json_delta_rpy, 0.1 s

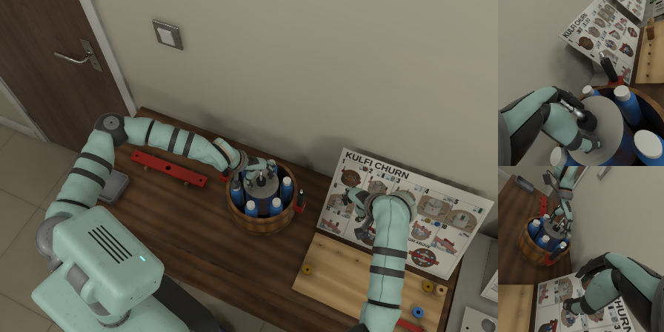R 585 -246 289, 0 1 -100, 48 88 1, 40, tips 12 13 105, 17 65 105, 3 65 105. L 563 40 167, -5 -15 -99, -92 40 -1, 54, tips 12 -7 104, 18 -72 105, 3 -75 105. Base. Camera 64 -359 1352, 38 33 -86, 61 -79 -4

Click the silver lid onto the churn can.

{"left": {"position": {"x": 0.8, "y": -0.3, "z": 9.0}, "grip": 0.64, "middle": {"middle_x": 0.0, "middle_y": 1.2, "middle_z": -0.1}}}
